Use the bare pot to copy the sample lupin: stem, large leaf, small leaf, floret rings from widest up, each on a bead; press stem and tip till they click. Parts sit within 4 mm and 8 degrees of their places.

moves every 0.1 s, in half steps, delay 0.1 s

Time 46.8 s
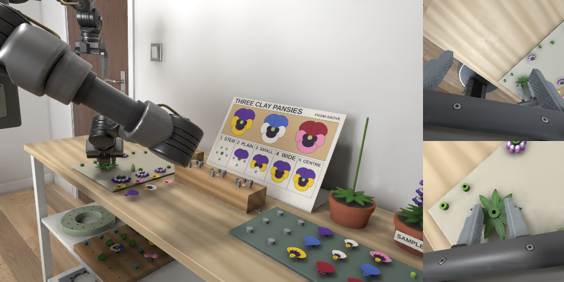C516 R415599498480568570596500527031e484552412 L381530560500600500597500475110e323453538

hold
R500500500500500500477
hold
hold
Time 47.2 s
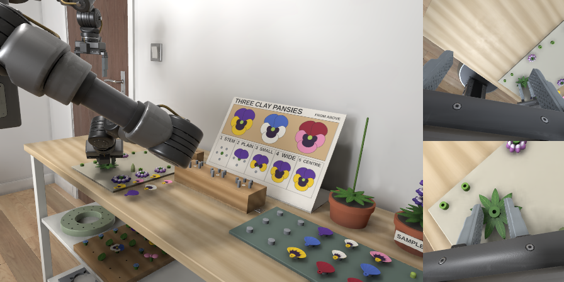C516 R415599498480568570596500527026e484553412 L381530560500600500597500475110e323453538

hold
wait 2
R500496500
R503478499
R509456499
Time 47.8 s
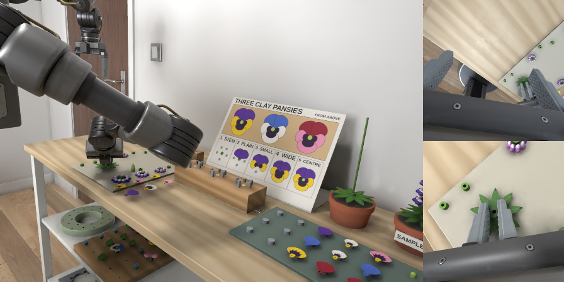C516 R415599498480568570596500527013e485552413 L381530560500600500597500475110e323453538

R533436494
R558430490500502500500
R588434482500510500500
R604446480498516499500
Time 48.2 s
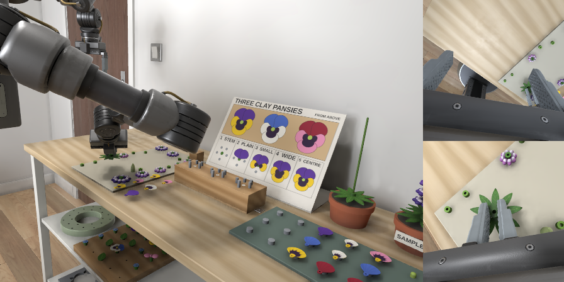C516 R425586497481568571597500525013e492539411 L381530560500600500597500475110e323453538

R613452478500522500500
R617456479500524500500e532438429
R618460478500524500500e527442425
R621460479500524500500
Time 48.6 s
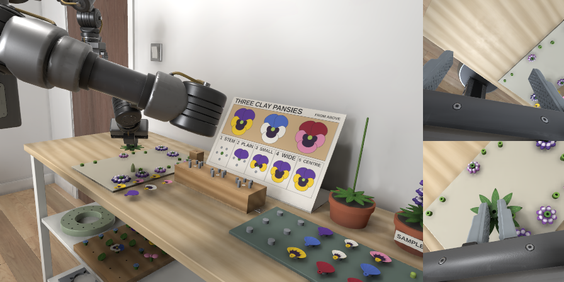C516 R447577492492568573599500510013e498527397 L381530560500600500597500475110e323453538

R621462475500524500500
R621462475500526500500
R620466472499526497500
R618466471499526497500
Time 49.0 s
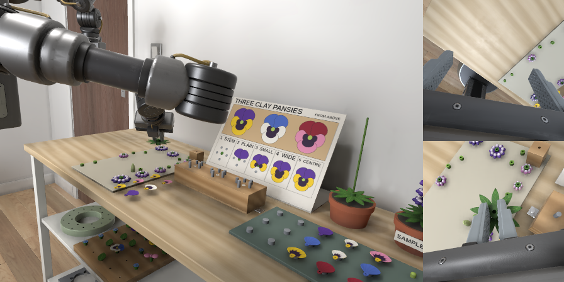C516 R467571488502568573600501496013e500519383 L381530560500600500597500475110e323454538

R613464467500526500500
R612460464500528500500
R604462463500526500500
R594464466500524500500
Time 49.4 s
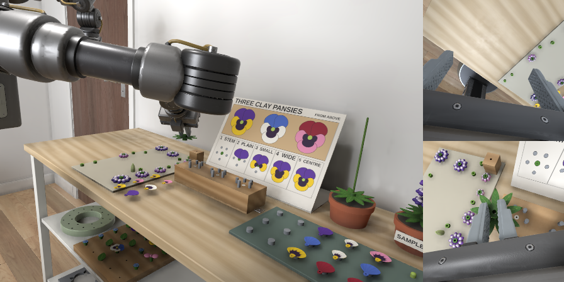C516 R489563482516568571598500479013e500513372 L381530560500600500597500475110e323454538

R581470467500520500500e496472462
R576468469501520498500
R584466464501524498500
R595460459500526500500
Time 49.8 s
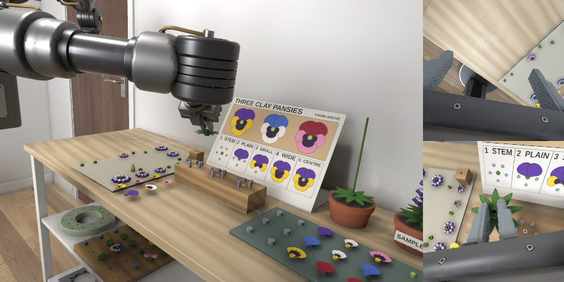C516 R507556474527568568593500463013e499509366 L381530560500600500597500475110e323454538

R607456456500528500500
R612452454498530499500
R611456453498530499500
R609456452500532500500
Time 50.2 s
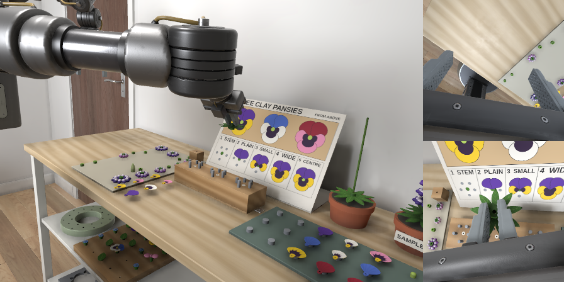C516 R526549467538568563586500448013e498506362 L381530560500600500597500475110e323454538

R608458450500532500500
R608454448501532498500
R607454447499532497500
R606456449498532499500
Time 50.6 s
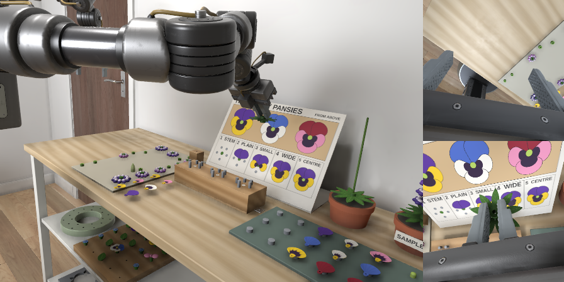C516 R547541457550568554573501432013e498504361 L381530560500600500597500475110e323454538

R607458451498534499500e506478526
R612460454500534500500
R613462452501534498500
R610464448501534498500
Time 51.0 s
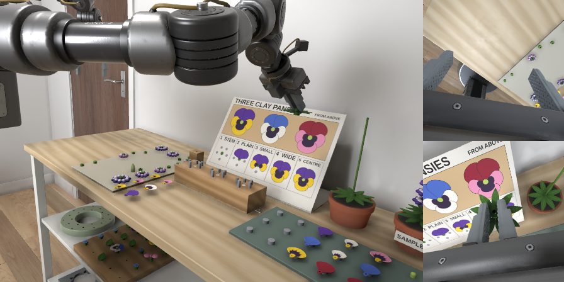C516 R568533447560569542557501418013e499500367 L381530560500600500597500475110e323453538

R611466447499532497500
R608470448499526497500
R605480451499516497500
R593490459499508497500
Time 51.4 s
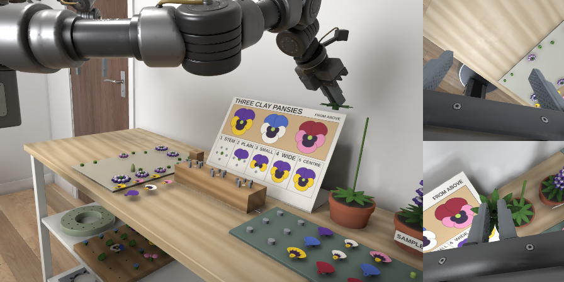C516 R591527436567569529540501408013e501496377 L381530560500600500597500475110e323453538

R571506471
R544520484
R520518493
hold
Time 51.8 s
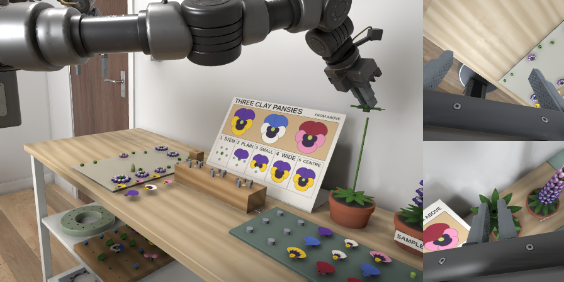C516 R601529432567568528539500408013e501495384 L381530560500600500597500475110e323453538

R499500502
hold
hold
R501502503
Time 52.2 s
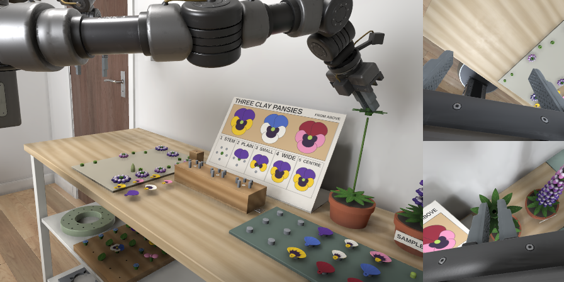C516 R601529432568568528539500408013e501495383 L381530560500600500597500475110e323453538

R501506503
R501512503
R499516502
hold
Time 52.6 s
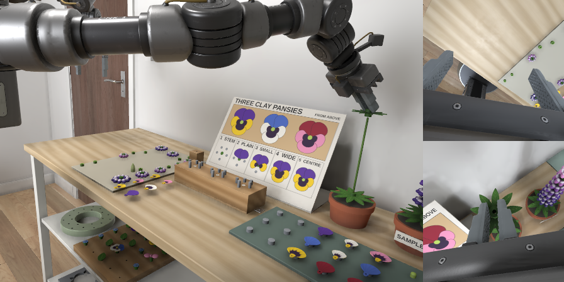C516 R601531432568568528539500408013e501496384 L381530560500600500597500475110e323453538

R498506499
hold
hold
hold
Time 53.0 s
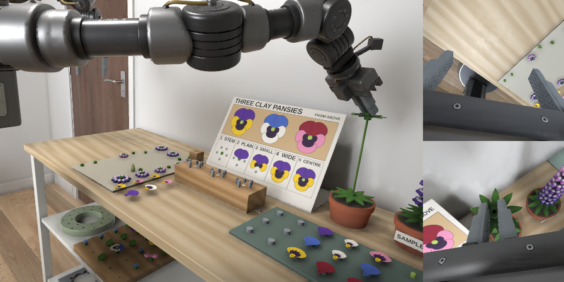C516 R601532432568568528539500408013e501496383 L381530560500600500597500475110e323453538

hold
R500524500
R500552500
R500584500
R500600500
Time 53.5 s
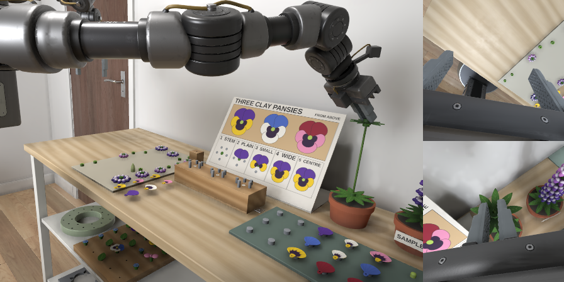C516 R601540432568568528539500408013e502501382 L381530560500600500597500475110e323453538

R500610500
R498614499
R499612502
R499610502
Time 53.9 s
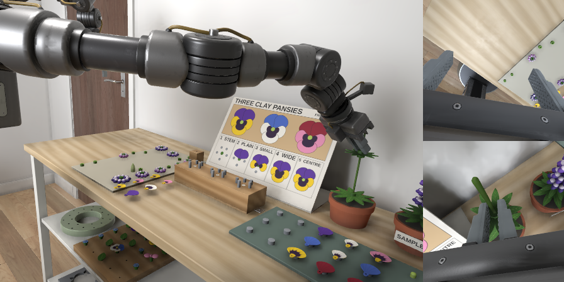C516 R601565432568568528539500408013e501511380 L381530560500600500597500475110e323453538

R500598500
R498584499
R500560500
R498536499500500500514
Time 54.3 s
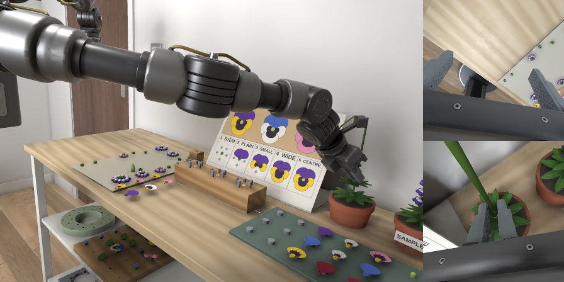C516 R601580432568568528539500408013e500519383 L381530560500600500597500475110e323453538

R498516499
hold
hold
hold
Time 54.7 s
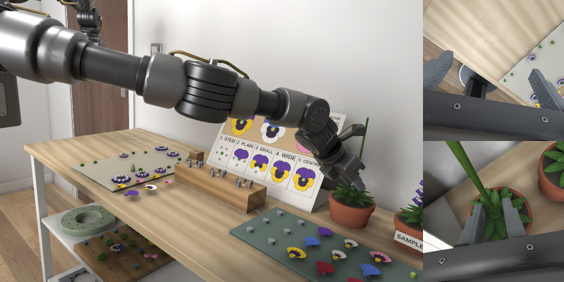C516 R601581432568568528539500408027e500520384 L381530560500600500597500475110e323453538

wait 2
R482488492
R459476483
R426464480
R403460488
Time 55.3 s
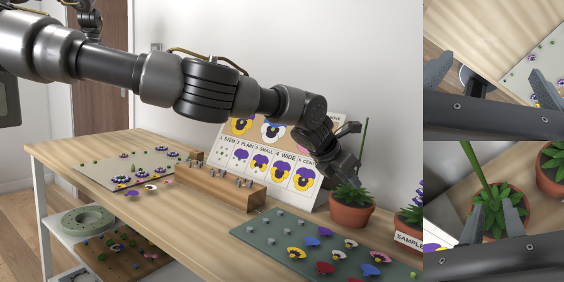C516 R595577430568568528538500408027e499518372 L381530560500600500597500475110e323453538

R384468512500492500500
R381480537500484500500
R381496557501480503500
R386502565501478503500
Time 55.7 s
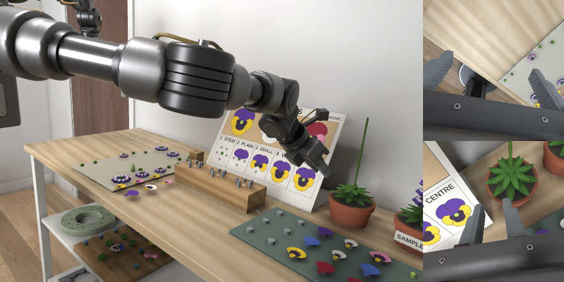C516 R572573435566568533545500411027e496514358 L381530560500600500597500475110e323453538

R392504572499478502500
R395504575499476502500
R394504582500476500500e507502520
R394506582500478500500
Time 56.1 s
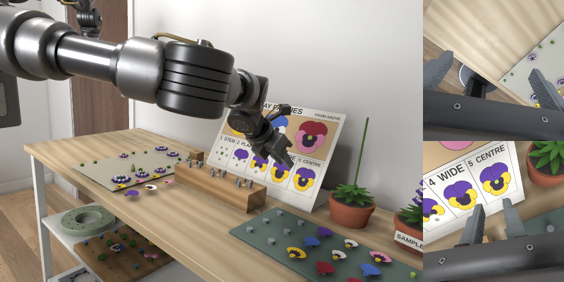C516 R550574451559568543560499420027e497514359 L381530560500600500597500475110e323453538

R394504584502478501500
R395506580499478502500
R395506580499478502500
R400504580500478500500
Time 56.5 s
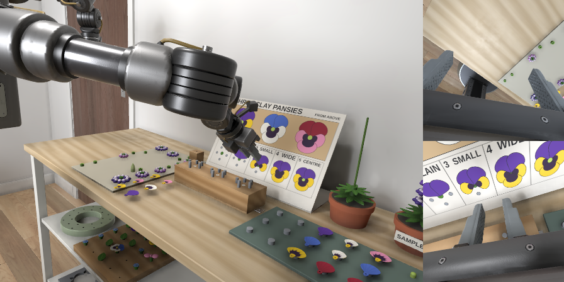C516 R532575464553568550569500428027e498517366 L381530560500600500597500475110e323453538

R399504581502478501500
R398506583500478500500
R399508586500478500500
R401510587500478500500e502520583
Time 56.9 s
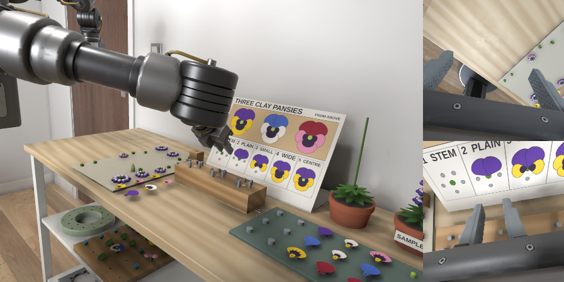C516 R512576480545568558579500439027e499522379 L381530560500600500597500475110e323453538

R399510586500478500500
R397510585500478500500
R396512584500478500500
R396514582499478502500
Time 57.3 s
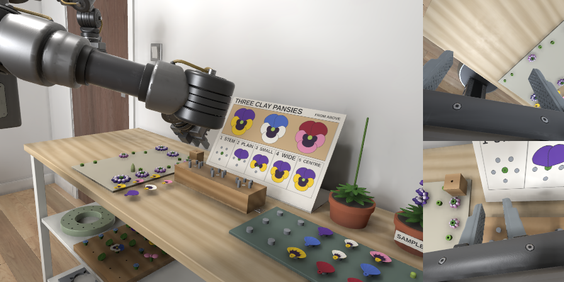C516 R491578499535568564588500452027e499526396 L381530560500600500597500475110e323453538

R399512581499478502500
R399512581500478500500
R399512581500478500500
R398512583500478500500e467516590
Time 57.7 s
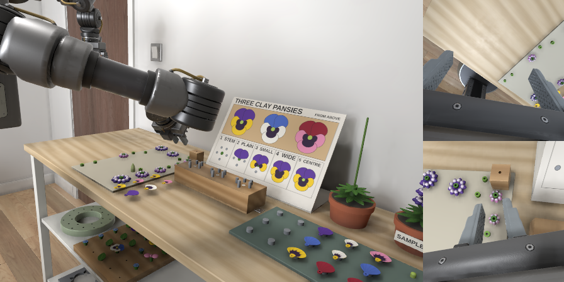C516 R474580513527568568593500464027e494531414 L381530560500600500597500475110e323453538

R402514585500478500500
R402518585500478500500
R404522586502478501500
R405526588502478501500
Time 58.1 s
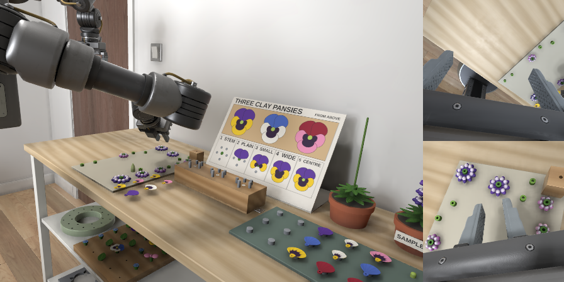C516 R455584529516568571598500478027e485535430 L381530560500600500597500475110e323453538

R413534585
R421540580500494500500
R446544562
R472540542
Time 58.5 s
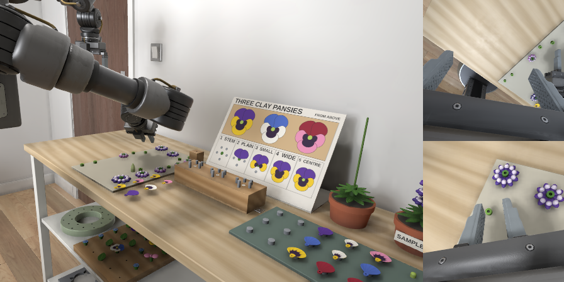C516 R439592546512569572599500484027e474540444 L380530560500600500597500475110e323453538

R493528521
hold
hold
hold
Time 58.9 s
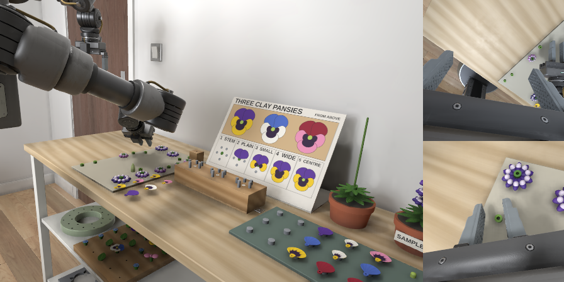C516 R439595547512568572599500484027e471541446 L381530560500600500597500475110e323453538

hold
R500514496
R500526494
R500532494
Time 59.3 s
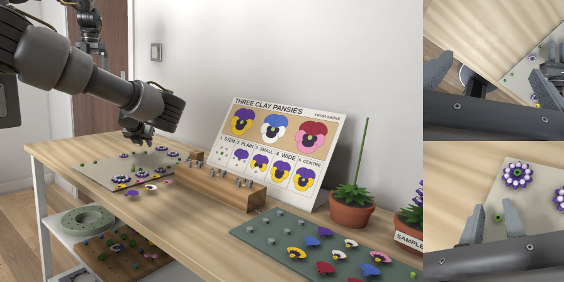C516 R439598547512568572599500484027e471542445 L381530560500600500597500475110e323453538

R500526496
R499520497
R499514497
hold
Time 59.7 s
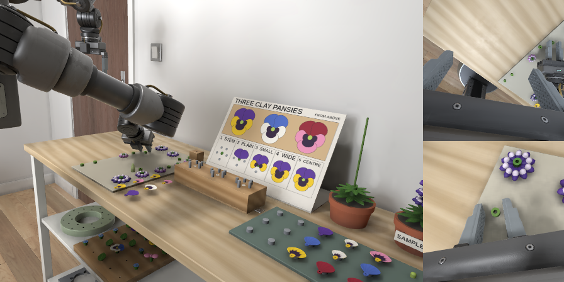C516 R439602546512568572599500484027e471544445 L381530560500600500597500475110e323453538

hold
hold
R500498500500500500480
hold
hold
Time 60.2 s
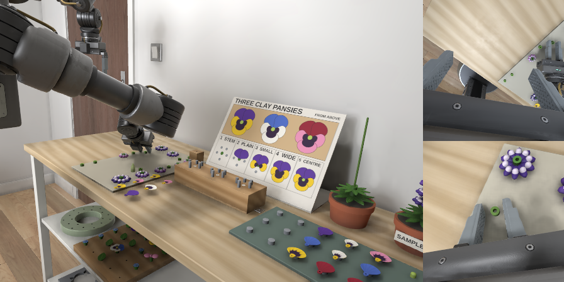C516 R439601546512568572599500484025e471544444 L381530560500600500597500475110e323453538

R500500500
hold
hold
R502488501
R504466500
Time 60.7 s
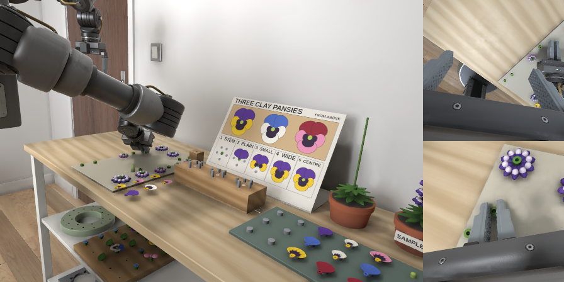C516 R439601546512568572599500484011e471544444 L381530560500600500597500475110e323453538

R522442490
R544430473
R569430455500504500500
R587438443500512500500
